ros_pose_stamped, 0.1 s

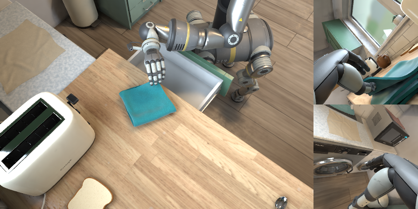R 550 23 1115, 1 0 -100, 100 0 1, 81, tips 13 -10 103, 18 89 104, 3 89 105, -11 90 102, -24 88 86. L 480 529 973, -4 81 -58, 2 -58 -82, 26, tips 13 -19 105, 17 -58 106, 3 -59 105, -11 -59 102, -23 -61 92. Camera 481 965 1696, -1 -43 -90, -99 9 -4
right_pose: {position: {x: 0.5500, y: 0.0226, z: 1.1148}, orientation: {x: 0.707, y: 0.707, z: 0.002, w: 0.001}}
right_gripper: {position: 0.0806}
right_thumb: {thumb_x: 0.0125, thumb_y: -0.0103, thumb_z: 0.1033}
right_index: {index_x: 0.0177, index_y: 0.0890, index_z: 0.1043}
right_middle: {middle_x: 0.0033, middle_y: 0.0895, middle_z: 0.1053}
right_ring: {ring_x: -0.0105, ring_y: 0.0899, ring_z: 0.1022}
right_little: {little_x: -0.0237, little_y: 0.0878, little_z: 0.0858}
left_pose: {position: {x: 0.4797, y: 0.5289, z: 0.9726}, orientation: {x: -0.888, y: -0.017, z: 0.013, w: 0.459}}
left_gripper: {position: 0.0263}
left_thumb: {thumb_x: 0.0128, thumb_y: -0.0194, thumb_z: 0.1048}
left_index: {index_x: 0.0172, index_y: -0.0580, index_z: 0.1056}
left_middle: {middle_x: 0.0033, middle_y: -0.0585, middle_z: 0.1052}
left_ring: {ring_x: -0.0106, ring_y: -0.0590, ring_z: 0.1023}
left_little: {little_x: -0.0226, little_y: -0.0611, little_z: 0.0918}

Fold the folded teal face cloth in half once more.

right_pose: {position: {x: 0.5502, y: 0.0226, z: 1.1147}, orientation: {x: 0.707, y: 0.707, z: 0.002, w: 0.001}}
left_pose: {position: {x: 0.4797, y: 0.5265, z: 0.9691}, orientation: {x: -0.888, y: -0.018, z: 0.013, w: 0.459}}
left_gripper: {position: 0.0170}
left_thumb: {thumb_x: 0.0128, thumb_y: -0.0237, thumb_z: 0.1048}
left_index: {index_x: 0.0172, index_y: -0.0521, index_z: 0.1056}
left_middle: {middle_x: 0.0033, middle_y: -0.0543, middle_z: 0.1051}
left_ring: {ring_x: -0.0106, ring_y: -0.0541, ring_z: 0.1023}
left_little: {little_x: -0.0232, little_y: -0.0562, little_z: 0.0918}
